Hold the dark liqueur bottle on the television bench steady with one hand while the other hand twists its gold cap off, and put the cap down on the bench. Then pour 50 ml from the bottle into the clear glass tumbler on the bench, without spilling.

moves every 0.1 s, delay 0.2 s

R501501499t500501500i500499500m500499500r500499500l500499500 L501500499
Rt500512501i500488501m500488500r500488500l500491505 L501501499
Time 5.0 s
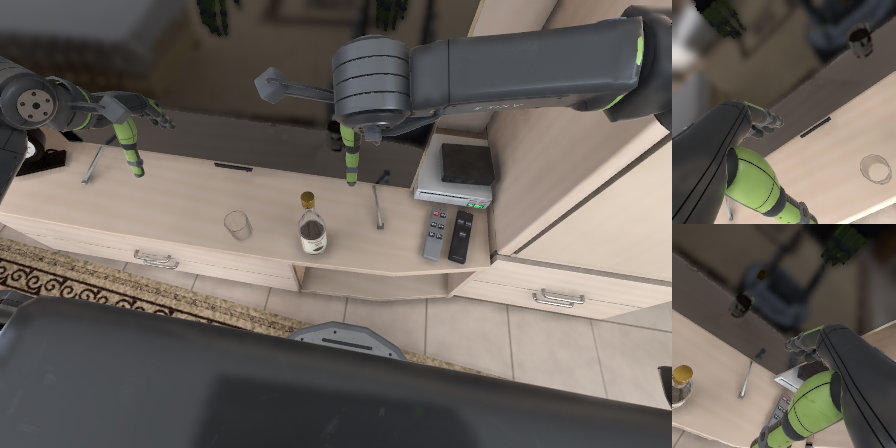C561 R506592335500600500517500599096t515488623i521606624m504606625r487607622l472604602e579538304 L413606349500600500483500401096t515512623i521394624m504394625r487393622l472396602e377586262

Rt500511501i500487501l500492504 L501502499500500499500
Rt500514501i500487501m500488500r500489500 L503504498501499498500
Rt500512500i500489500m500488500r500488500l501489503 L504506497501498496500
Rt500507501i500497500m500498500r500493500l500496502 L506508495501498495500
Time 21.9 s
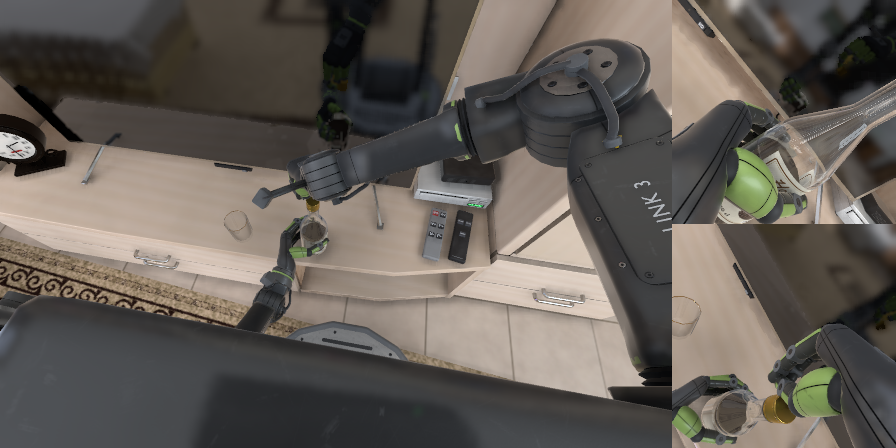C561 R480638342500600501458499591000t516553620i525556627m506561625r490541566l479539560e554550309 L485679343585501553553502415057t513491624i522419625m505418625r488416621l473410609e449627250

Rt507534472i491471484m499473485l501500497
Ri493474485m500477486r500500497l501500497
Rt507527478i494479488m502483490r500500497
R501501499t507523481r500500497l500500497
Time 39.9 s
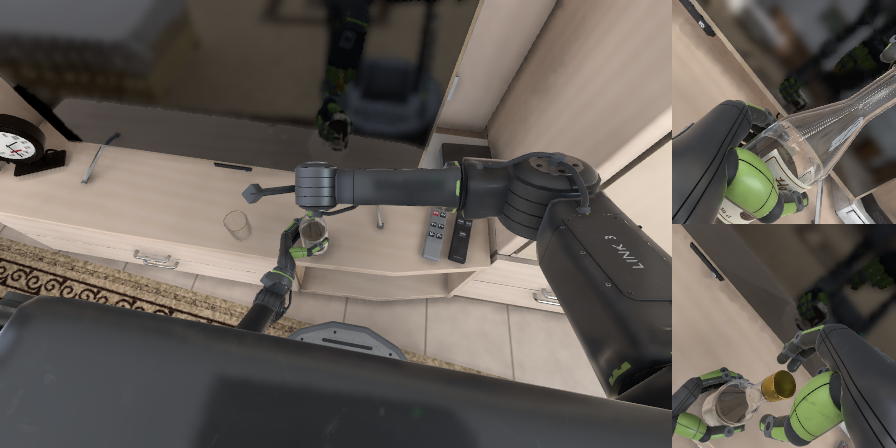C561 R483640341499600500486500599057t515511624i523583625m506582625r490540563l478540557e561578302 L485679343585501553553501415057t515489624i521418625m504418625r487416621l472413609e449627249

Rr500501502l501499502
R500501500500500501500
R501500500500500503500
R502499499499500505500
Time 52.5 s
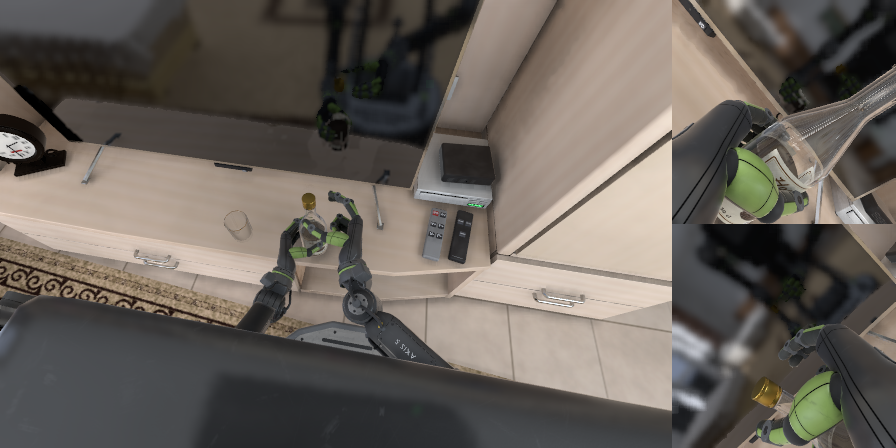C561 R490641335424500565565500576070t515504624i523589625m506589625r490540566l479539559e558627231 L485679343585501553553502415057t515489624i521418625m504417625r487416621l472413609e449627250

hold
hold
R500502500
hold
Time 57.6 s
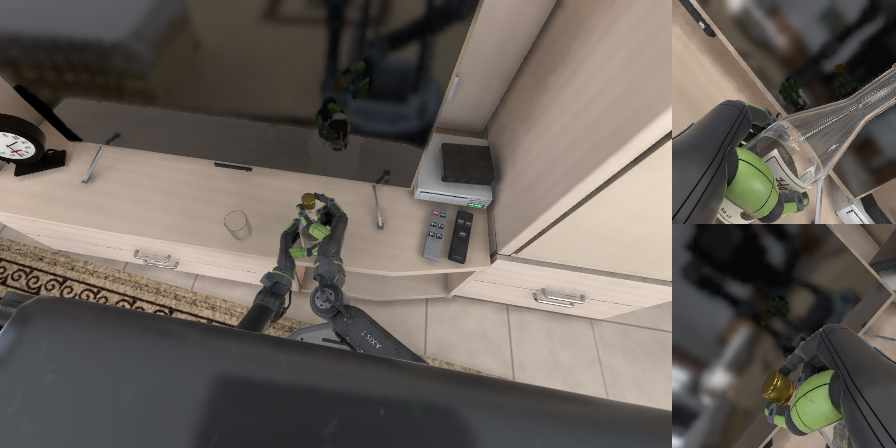C561 R483641340435500576576500565016t515524625i515568626m506543574r490540567l479539560e546626238 L485679343585501553553502415057t515489624i521418625m504417625r487416621l472413609e449627250

Ri509454471m500500497r500500497
Ri509453470m500500497r500500497l501501498
Rt506545475i510451470m500500497l501500498
Rt506543476m500500497r500500497l500500498
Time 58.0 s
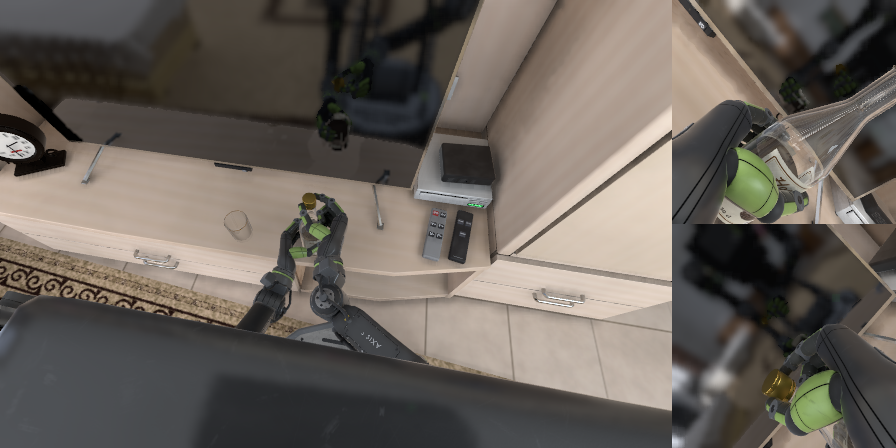C561 R483641340435500576576500565011t515530623i515569625m506544570r490540563l479539557e546626238 L485679343585501553553502415057t515489624i521418625m504417625r487416621l472413609e449627250

Ri511449470m500500497l500500498
R501501500500496500500
R502501501500492500500m500500497r500501497l500501498
R502502501500489500500
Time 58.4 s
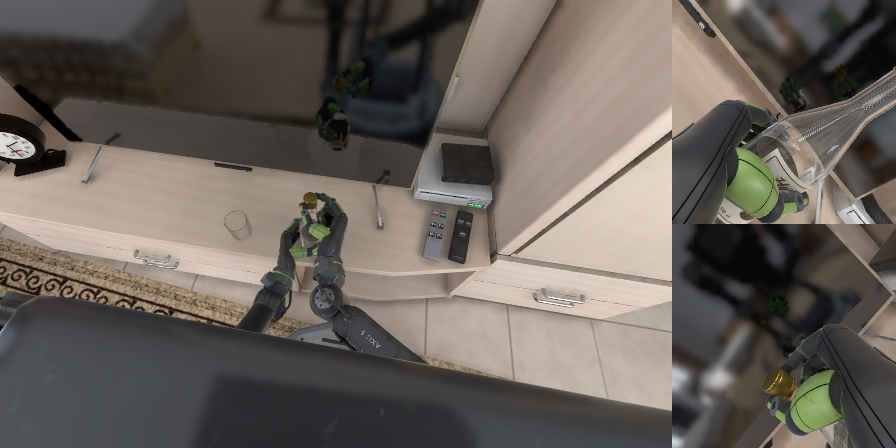C561 R483641340435500576576500565011t515531623i515570625m506544567r490540560l479540554e547626238 L485679343585501553553502415057t515489624i521418625m504417625r487416621l472413609e449627250

R502502501500489500500
R502502501500489500500t506543476m500501498r499501498l500501498
R502502501500488501500
R502502502500488500500
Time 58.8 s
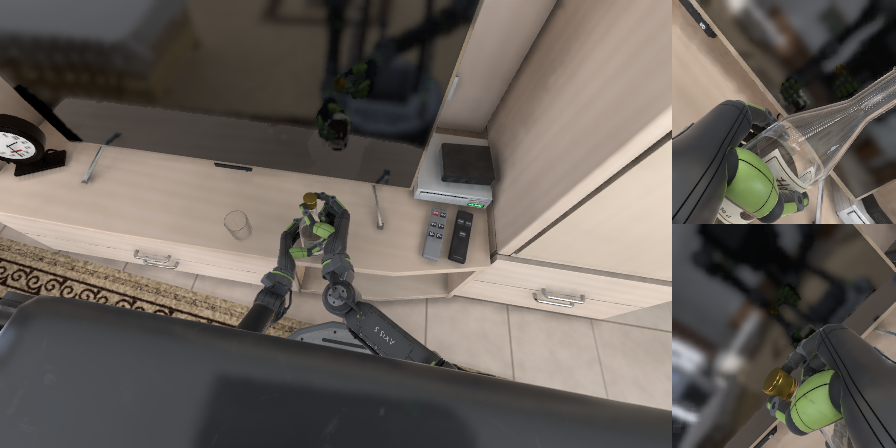C561 R483641340425500566566500575010t515531623i515569624m506544564r490541557l479541552e555626241 L485679343584501554554502416057t515489624i522418625m504418625r487416621l472413609e449627250

R502502502500490500500r500502499 Ll499504501
R502502501500493500500
hold
R501502499
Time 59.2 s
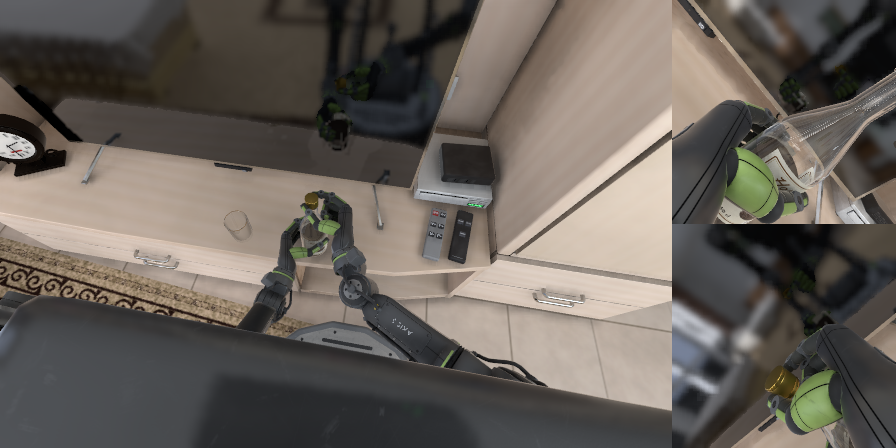C561 R483641341416499554554500584010t516532623i515569624m506545563r490543556l478542551e562625245 L485679343585501553553502415057t515489624i522418625m504418625r487416621l472413609e449627250

hold
Rt504535479i510455472
R502502500499498500500
R502501500500495500500
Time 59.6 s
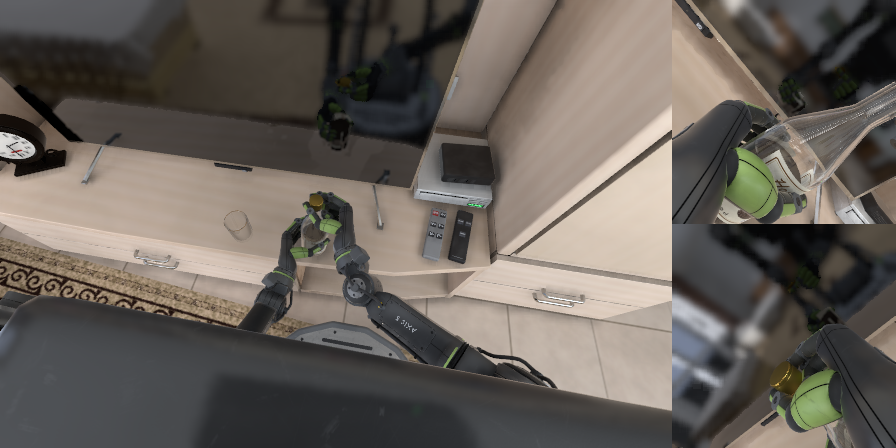C561 R483641341415499552552500585002t517538621i516563623m506545562r490543555l478542551e562625245 L486679343585501553553503415057t513490624i522419625m504418625r488416621l472412609e449627250

R502501500500490500500
R502501501500487500500 Lt509444480i498528494m500515497
R502501501500485501500
R502501501500485501500
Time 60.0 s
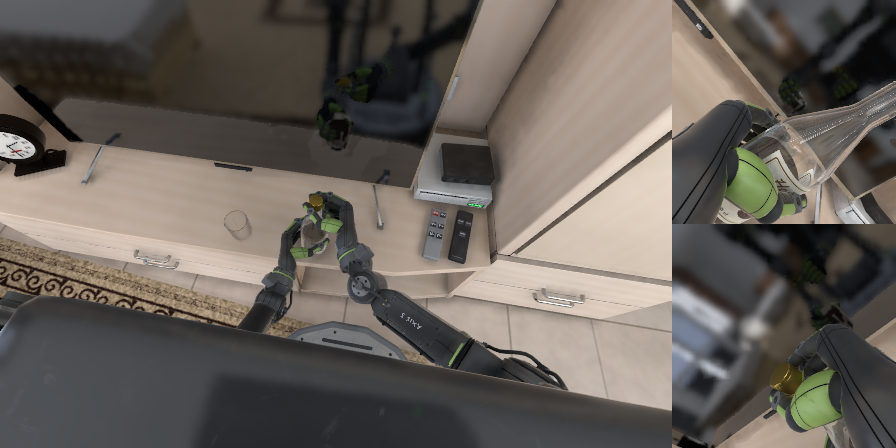C561 R483641340410500544544500590002t516537622i516562623m506545561r490543555l478542551e568623250 L485679343585502553553503415057t513490624i522419625m504418625r488416621l472412609e449627250

R503501502500484500500
R502501502500484500500t504537478i509458474
R503500502500484500500 Lt510444480
R502500502500485500500
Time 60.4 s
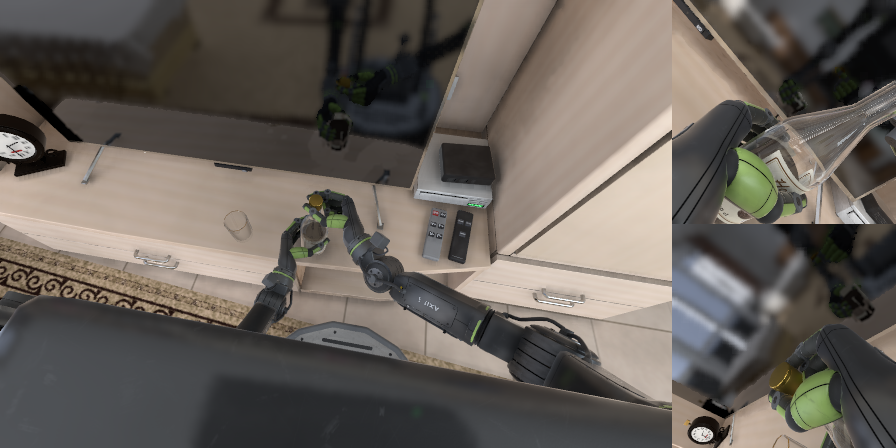C561 R483642340403500524524501597001t517537622i516560622m506545558r490543555l478542551e577615264 L485678343584502554554504416057t513490624i521419625m504418625r488416621l472412609e449627250

R502500502500488500500
R501500501501490500500
hold
hold
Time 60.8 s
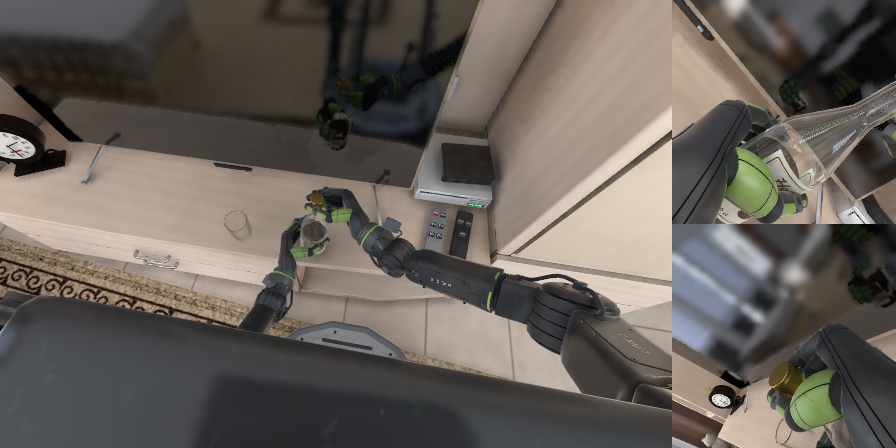C561 R483642341400499507507501600000t518536622i517559622m506545558r490543555l478542551e580607274 L485679343584502554554504416057t514490624i521418625m504418625r488416621l472412609e449627249

R501499499t501538477m500500504
hold
Rt500530485i506469483m500500502 Lt511444480
R501499499500500500500t500511496i502488496
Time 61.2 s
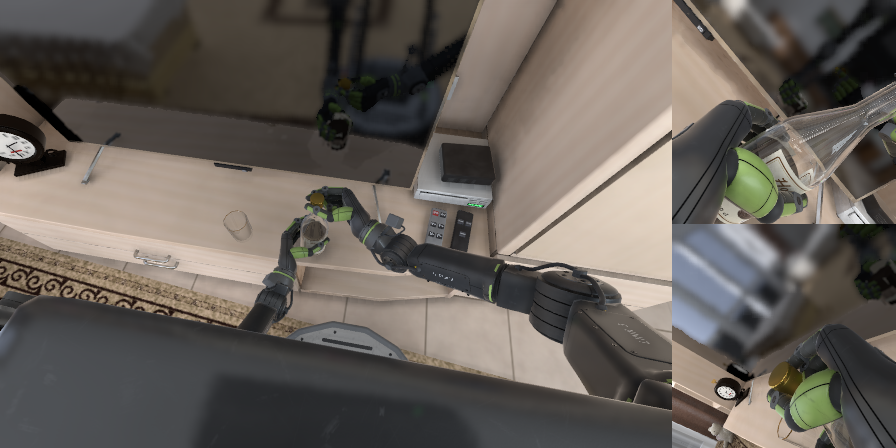C561 R483642340400499504504501600000t518536622i517558622m506545558r490543555l478542551e580607275 L485679343584502554554504416057t514490624i521419625m504418625r488416621l472412609e449627249

R499499499500502499500t500499500i500501500m500500501
R497499499501506499500t500497500i500503500
R495499500501510500500t500496500i500504500
R494499500501513500500t498489501i499509501m500499504r500498504l500499504
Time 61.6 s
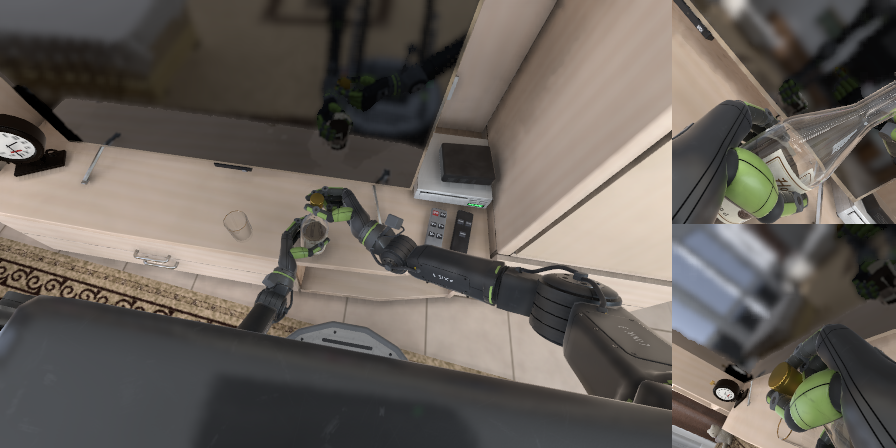C561 R483642341400500507507501600004t518534623i517561623m506545559r490543555l478542551e579609272 L485679343584502554554504416057t515490624i521418625m504418625r488416621l472412609e449627250

R493500500500514500500t498489501i499511501m500497509l500499503
R493500500500515500500t498492501i499512501m500500512r500498507l501498506 Li499530493
R494500500500516500500i499509501m500500509l500500503
R497501500500516500500i499504501m500501506l500500503 Lt504446480i500532493m501516496
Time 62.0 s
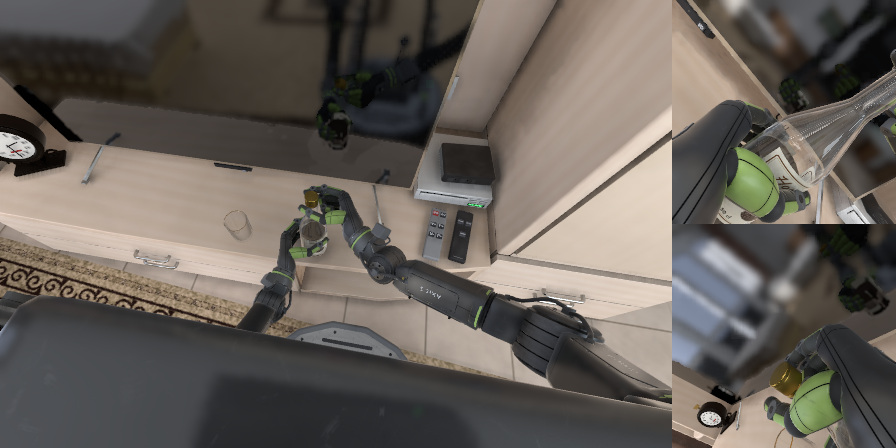C561 R480641341403500526526501597019t516524623i516572624m506543566r490541559l478541554e571619259 L485679343585501553553502415056t518489624i520417625m504418625r487417621l471414609e449627250

R499501500500515500500t499500501i500496501r500500502l500500502
R500502500501515500500i500493500r500500502 Lt502446480r501508499l501501500
R500502500500516501500i500494500r500500502
R500502500500516501500l501500501
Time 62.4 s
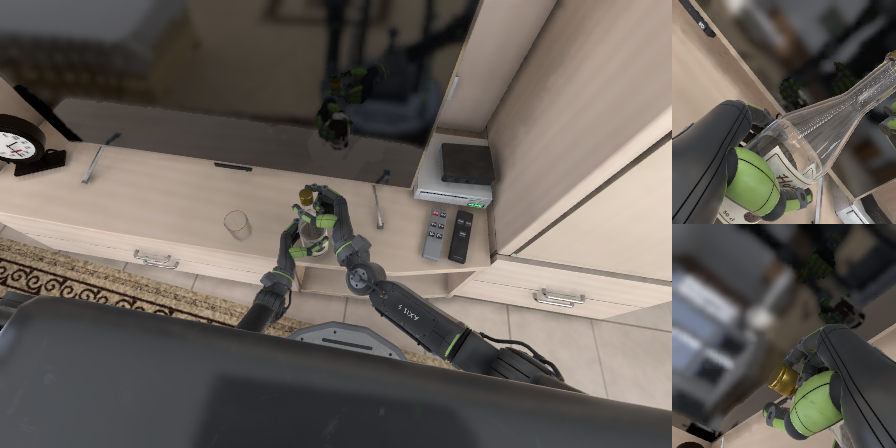C561 R480641342411500547547501589023t515522624i515576626m506544574r490541564l478540558e560625247 L485679343585501553553502415056t519488624i520417625m503418625r487418621l471415609e449627250

R500501499500515500500r500499501 Lt502446480l502502500
R500501499500514500500m500500501e481501494
R500502500500512500500l500499501e487499501
R500501501500509500500e491499504
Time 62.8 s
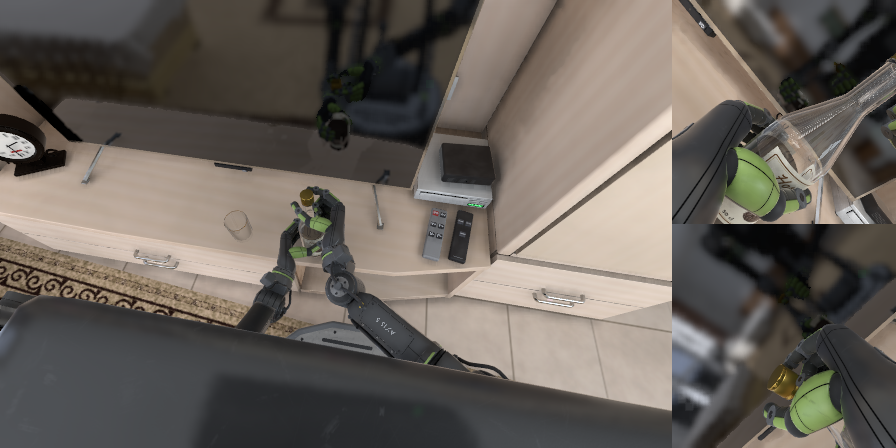C561 R480641343424500565565500576021t515522625i515572626m506544574r490540566l479540559e549626242 L485679343585501553553502415056t518488624i520417625m503418625r487417621l472415609e449627250

R500501500500506500500 Lt501446480r501508499
hold
hold
hold
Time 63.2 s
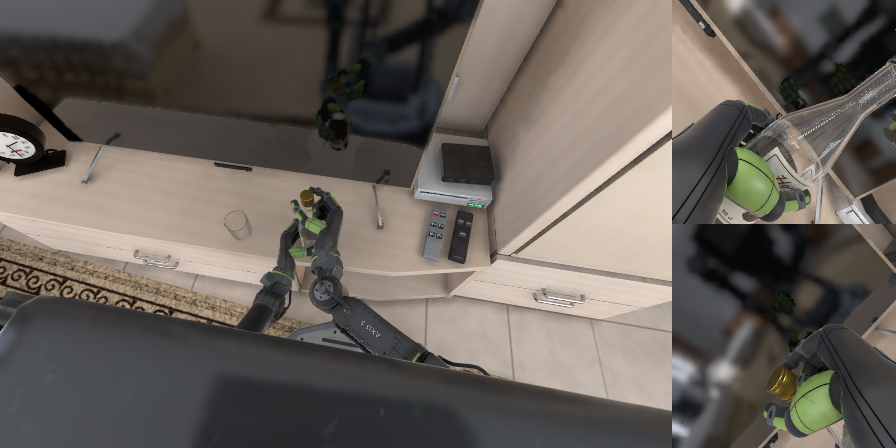C561 R480641343433500574574500567021t515522625i515572626m506544574r490540566l479539560e546626242 L485679343585501553553502415056t517488624i520417625m503418625r487417621l472414609e449627250

Rt501515500i506487500m499492500r500498493l501499495
Rt505536491i505479495
Rt506540486i504479494m499498490
Rt508545475i502479492m499499487
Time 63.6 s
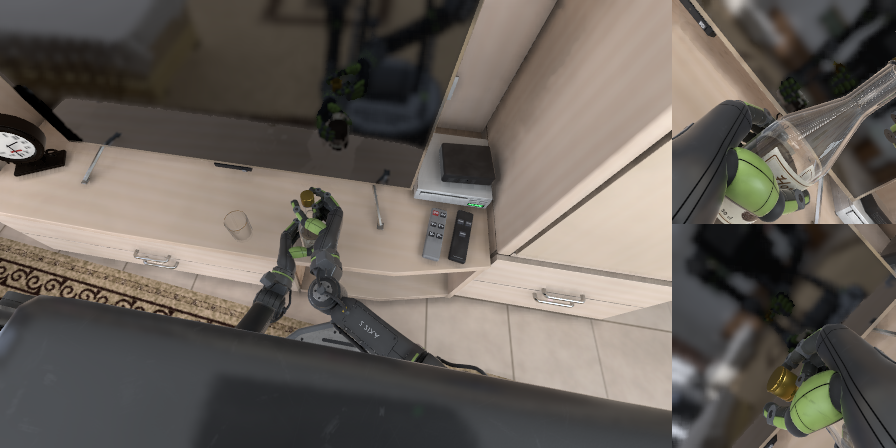C561 R480641343433500574574500567009t515529625i519566626m506539575r490539562l479538557e546626242 L485679343585501553553501415056t517488624i520417625m503417625r487417621l472414609e449627250

Rt507544471i501479493m499500488
Rt506543468i500479493m499502489 Lt501446480l500504501
Rt504541466i498479493m499503493
Rt503541466m500505496
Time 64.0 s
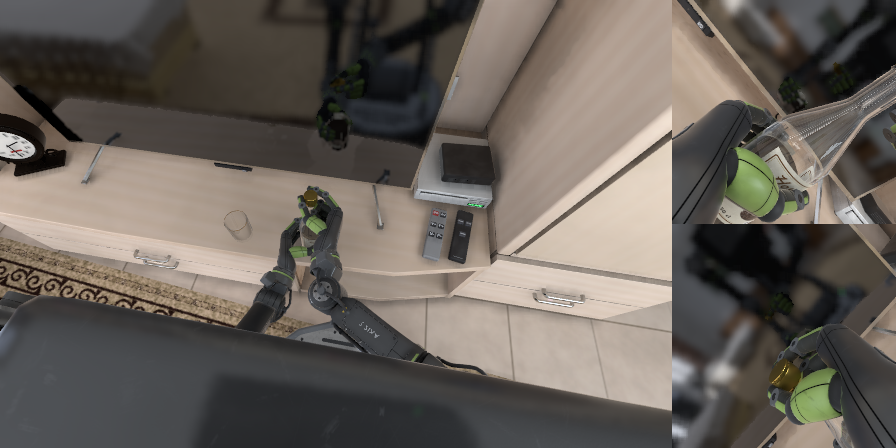C561 R480641343432500574574501568000t520542622i525569626m505538562r490538559l479538554e546626242 L485678343585501553553502415056t516488624i520417625m504417625r487417621l473413609e449627250

Ri496477493m500503502
hold
hold
R501499501501496500500
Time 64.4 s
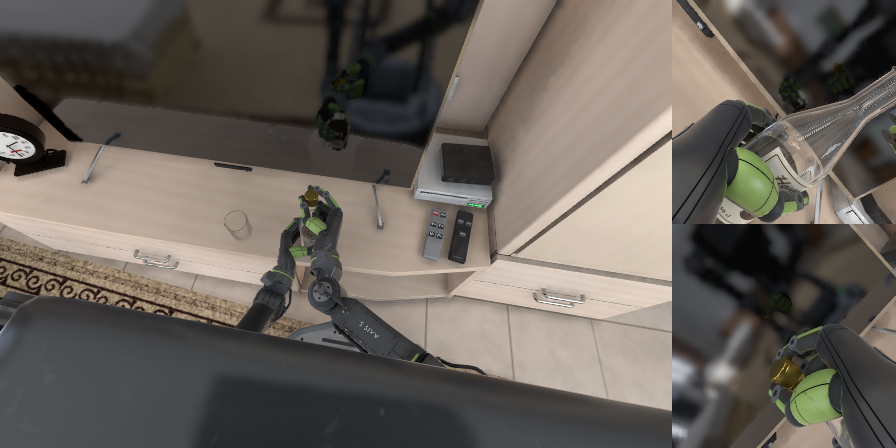C561 R480642343432500574574501568000t520543621i526571626m505543559r490538559l479538554e546626242 L485678343585501553553502415056t515488624i520417625m504417625r487416621l473413609e449627250

R501499499501489500500
R501500498502480500500
R501500497502472499500 Li501532493r501508499l499504501
R502500497502467499500
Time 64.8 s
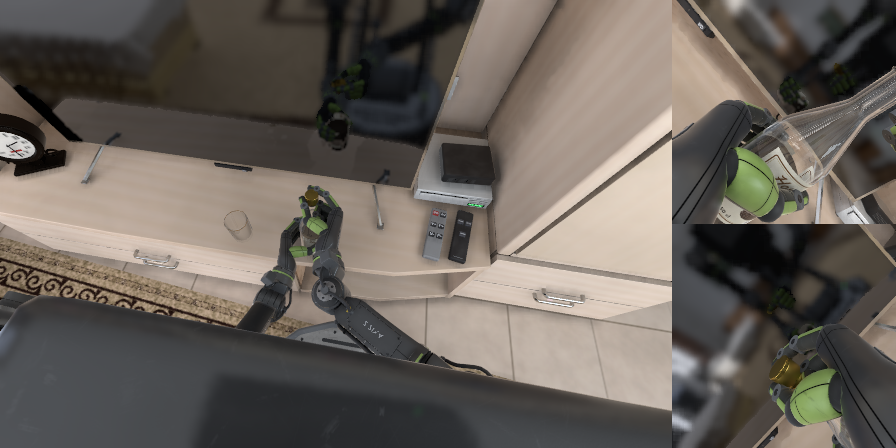C561 R480642342426500567567502574000t519544621i526572626m505543559r490538559l479538554e553626244 L485678343584502553553502416056t515488624i520417625m504417625r487416621l473413609e449627250

R502500498502465500500
R503500500501465500500
R504500501501466499500
R505501502501466500500m501498510
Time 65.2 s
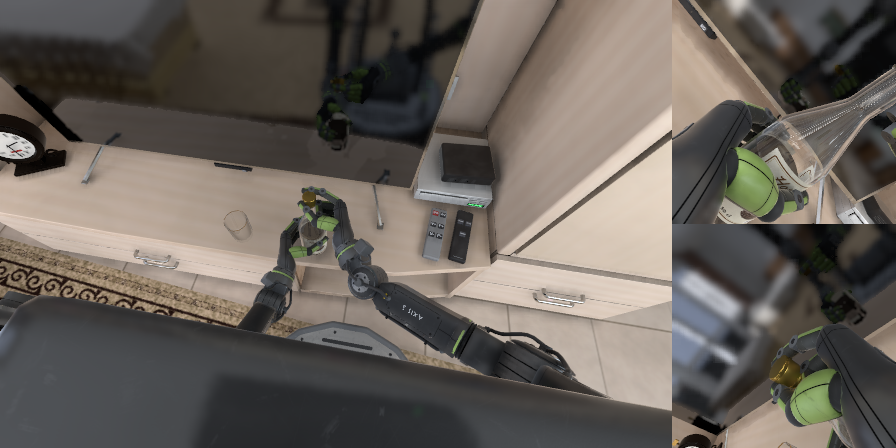C561 R479642339404499528528501596000t518544620i527573626m505543558r490538559l479538554e574616263 L484679343584501554554502416056t515488624i522417625m504417625r488416621l472413609e449627250

R505500503501468500500m501499511
R504500503501471500500i495472492m501499511
R502500502501478500500m500501512
R501500501501486500500t505537469m499502511
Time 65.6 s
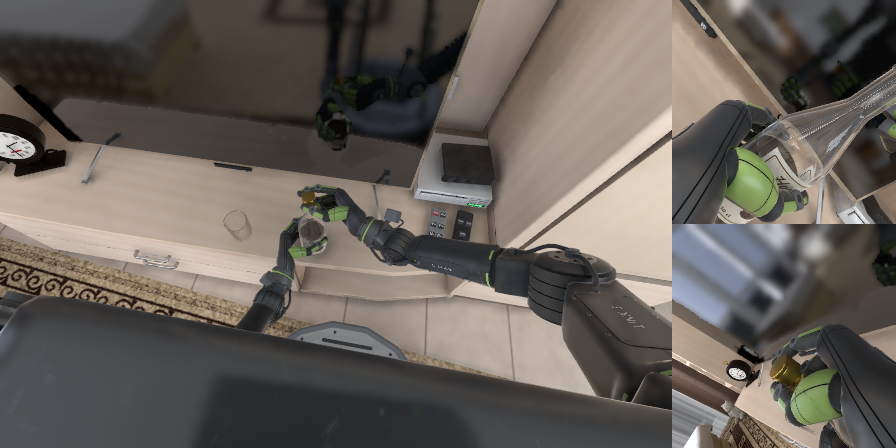C561 R481642338402500483483502598000t518545620i527575626m506539562r490538559l479538554e575597287 L484679343584501554554501416056t515488624i522417625m504417625r488416621l472413609e448627250

R500500500501492501500m498504508
R500500500
hold
hold
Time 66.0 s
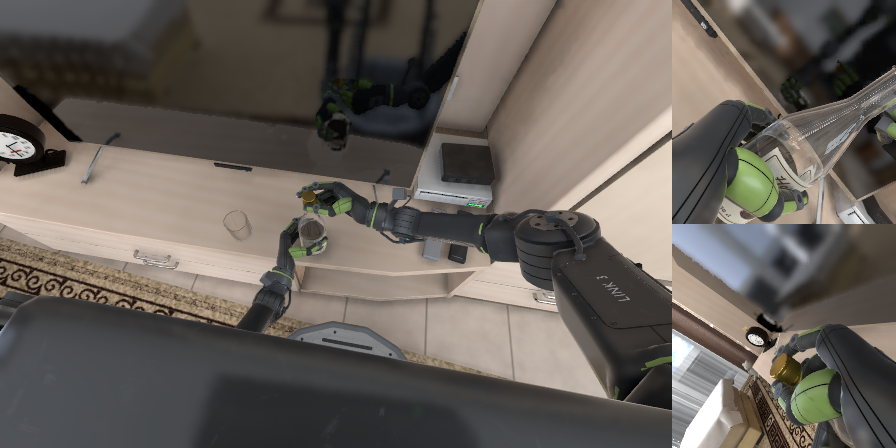C561 R482642338406501466466502594000t518546619i528576626m505538567r490538559l479538554e571593292 L484679343584501554554501416056t515488624i522417625m504417625r488416621l472413609e449627249

Rt500513491i500500501m501502496
Rt496474503i503522499m502503494
Rt496467503i502523498m503503493
Rt497467503i501522497m502502495
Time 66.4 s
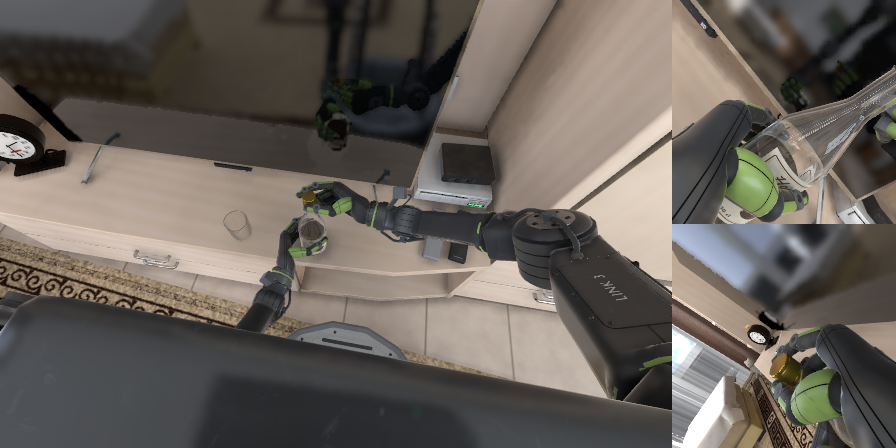C562 R487644336406501465465502594000t518545620i528578627m505541564r490538559l479538554e576596290 L490681341585501553553501415056t515488624i522417625m504417625r488416621l472413609e454629248

Rt499485501i500502500m500499499
Ri500492501m498497504
Rt500503500i500489502m496497507
Rt500504500m496499510
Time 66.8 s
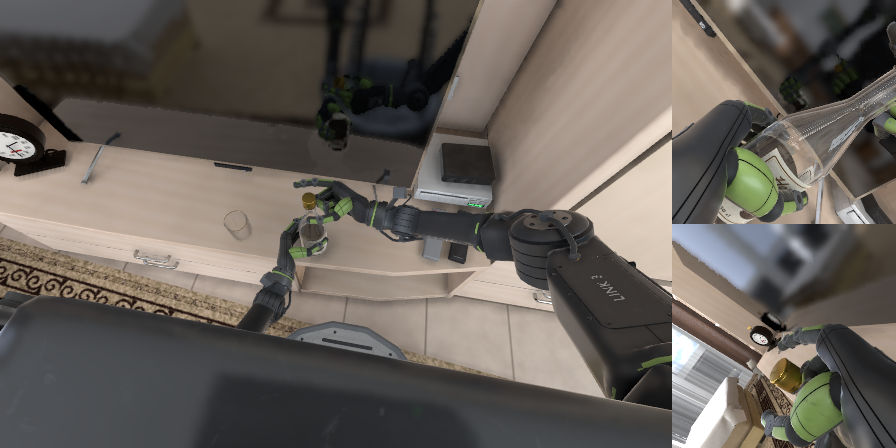C561 R482641338406500465465501594043t514513623i530598626m507542559r490538559l479538554e570594291 L485679343585501553553502415056t515488624i522417625m504417625r488416621l472412609e449627249

Rm497500511
Rm499501507
Rt500501500m502501500
Rm504502492
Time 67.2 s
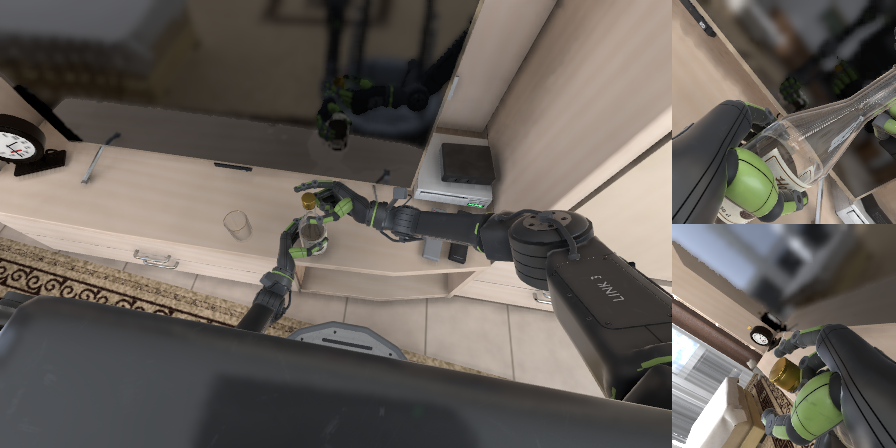C561 R482642338406500465465501594033t515516623i530589627m503540571r490538559l479538554e570594291 L485679343585501553553501415056t515488624i522417625m504417625r488416621l472413609e448627249

hold
Rm503501495
Lt504447480i499531493r500508499
R499501500
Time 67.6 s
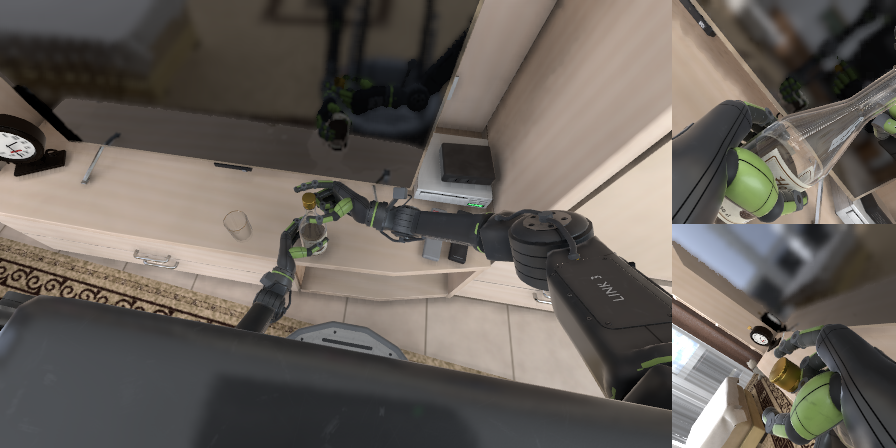C561 R482642338406500465465501594034t514517623i530589627m506542564r490538559l479538554e570594291 L485679343585501553553502415056t514488624i522417625m504417625r488416621l472412609e449627250

hold
Ri499500500
hold
hold
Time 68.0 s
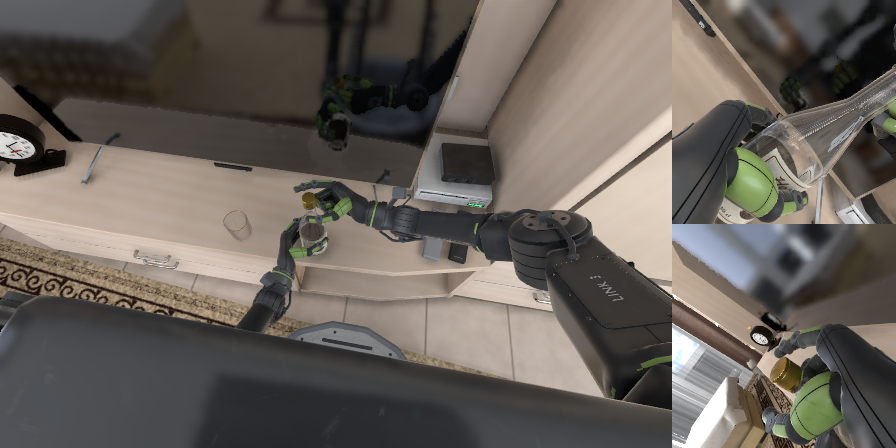C561 R481642338406500465465501594034t514517623i530589627m508542564r490538559l479538554e570594291 L485679343585501553553502415056t515488624i522417625m504417625r487416621l472413609e449627250

R501501500500501501500
R502501501500502500500
R505501502500503500500t500498500i499500499
R508500503501504500500t499495501i496501499
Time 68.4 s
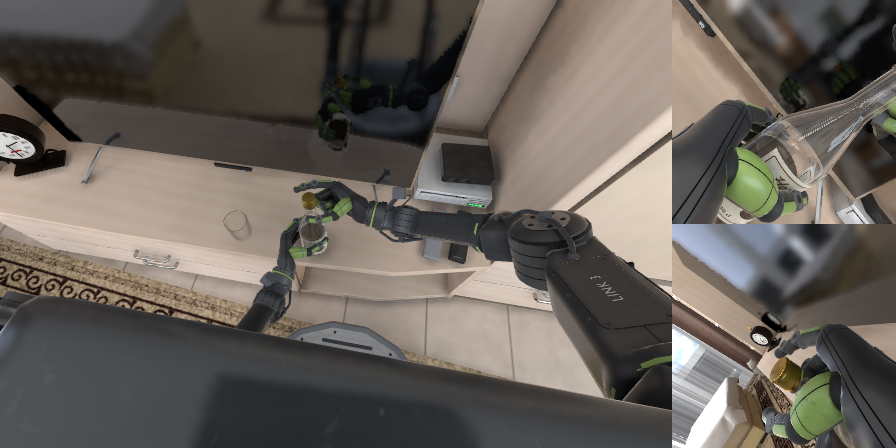C561 R482642338406499466466501594034t514517623i529589627m508542564r490538559l479538554e570594291 L485679343585501553553502415056t515488624i522417625m504417625r487416621l472413609e449627250

R510501504501506499500t499493501i495501499
R512500505501507497500t499493501i495502499
R514499504501508495500
R514497504502508493500t499497500i498501499
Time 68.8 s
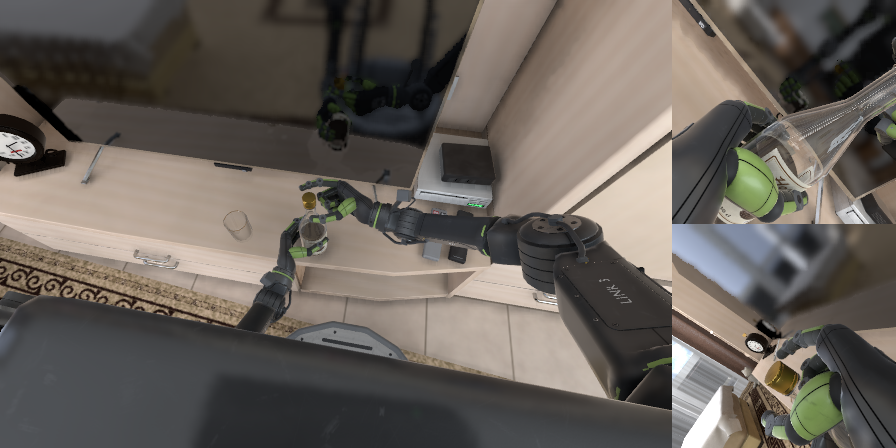C561 R485642340404501473473501596039t514512624i524590626m508542564r490538559l479538554e575594289 L485679343585501553553502415056t515488624i522417625m504417625r487416621l472413609e449627250

R513496503502507491500t499498500
R511495502502507489500i499500500
R508494501502506486500
R504493500502504484500
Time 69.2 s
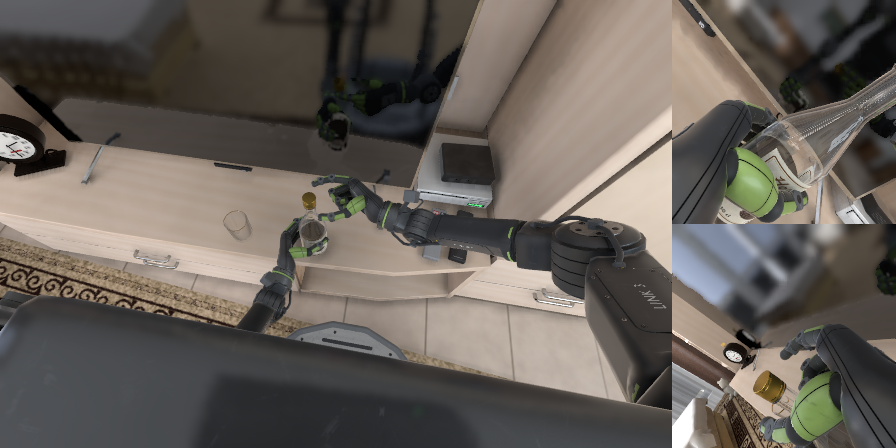C561 R490641342402513484484501599044t513508624i522591625m508542564r490538559l479538554e586592286 L485679343585501553553502415056t515488624i522417625m504417625r487416621l472413609e448627250

R501492500502502483500
R498493499502501483500
R496493499502500483500
R496493498502499482500
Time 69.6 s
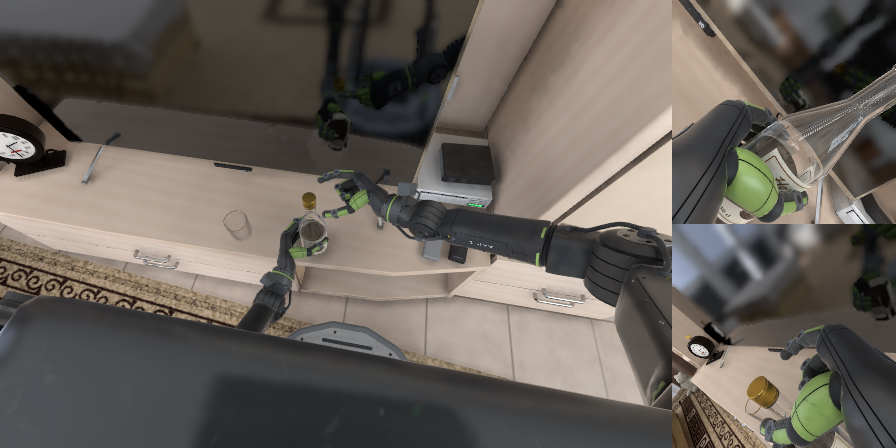C561 R492638342407536490489501599044t512507624i521591625m508542564r490538559l479538554e593592281 L485679343585501553553502415056t515488624i522417625m504417625r487416621l472413609e448627250

R496493499502499482500
R496494500502500482500
R495495500502501482500
R494495499502501482500 Lt505446480
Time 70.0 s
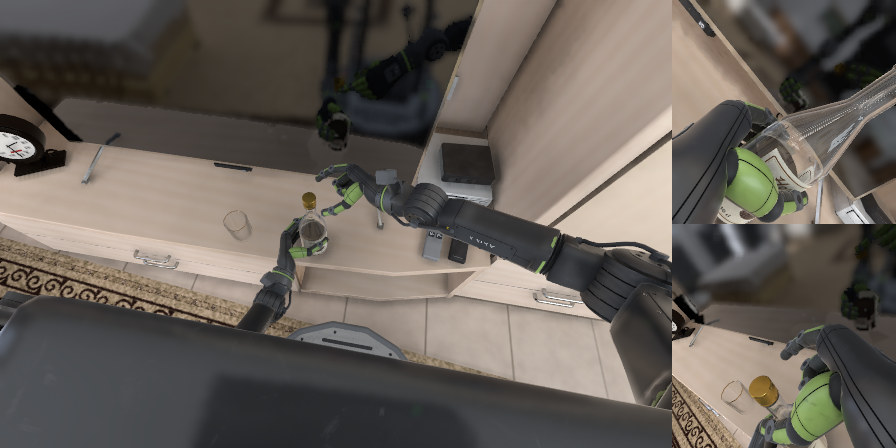C561 R491636342420559491489501599044t512507624i521591625m508542564r490538559l479538554e592597278 L485679343585501553553502415056t515488624i522417625m504417625r487416621l472413609e448627250

R493495499502500482500
R493495499502500482500
R492496499501501483500
R492497499501502483500
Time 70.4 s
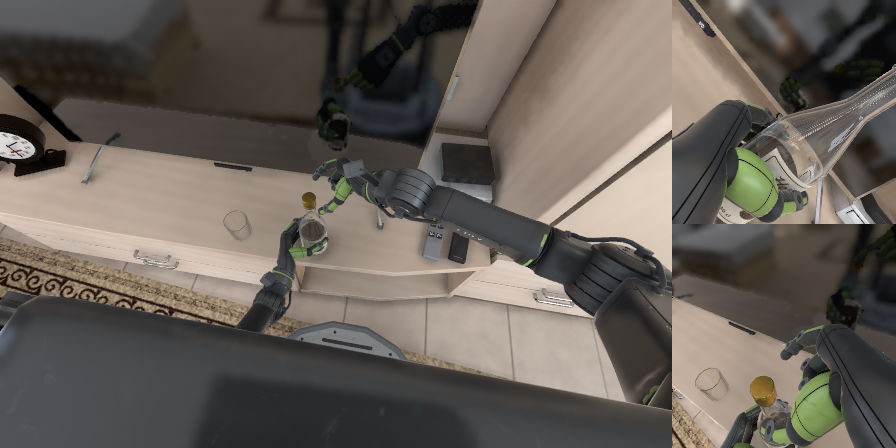C561 R489634342438578493490500599044t512507624i521591625m508542564r490538559l479538554e587595283 L485679343585501553553502415056t515488624i522417625m504417625r487416621l472413609e448627250

R492497498501503482500
R493497497502505482500e474493517
R493497498501507482500e470494516
R492498498500509482500e467486520
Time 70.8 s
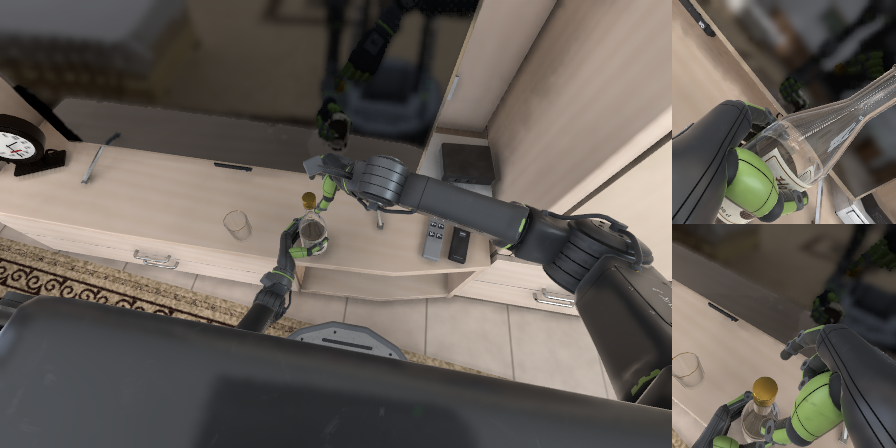C561 R486632342460592497494501600044t512507624i521591625m508542564r490538559l479538554e577592290 L485679343585501553553502415056t515488624i522417625m504417625r487416621l472413609e449627250

R492498498500511483500e466476524
R493500499499513485500e466471524
R494500500498514488500e466474519
R495500500498515490500e467479513
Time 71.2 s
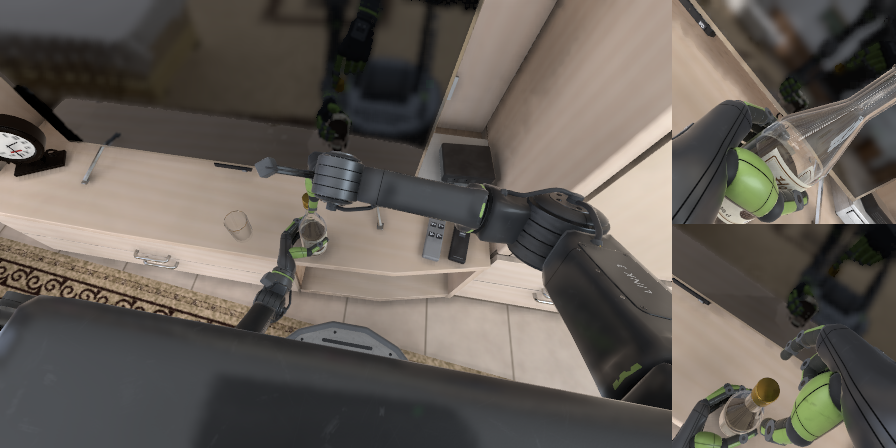C561 R484632341484599501508500600044t512507624i521591625m508542564r490538559l479538554e563584299 L485679343585501553553502415056t515488624i522417625m504417625r487416621l472413609e449627250

R497500499499515492500
R498500499499515494500
R499501500499515497500
R499501500499515499500
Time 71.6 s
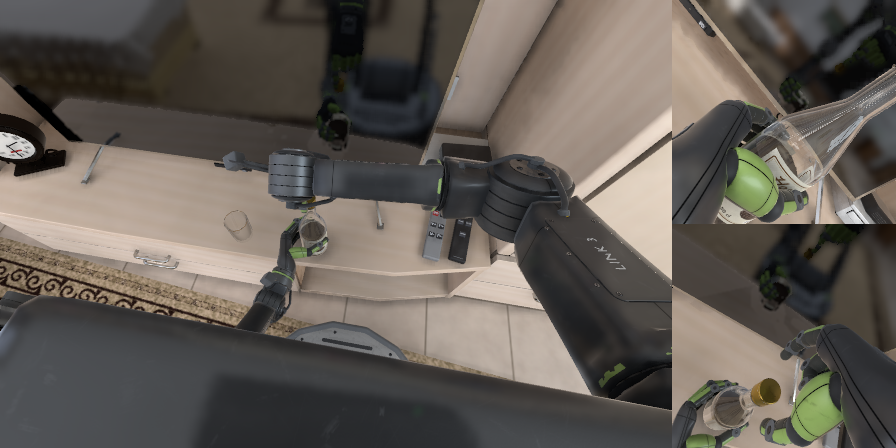C562 R488634340497600501530500595044t512507624i521591625m508542564r490538559l479538554e556582300 L490681341585501553553502415056t515488624i522417625m504417625r487416621l472413609e454629248

R500501499499514499500e485495501
R500500499500513500500e487491503
R501500500501512500500
R501501499500510500500
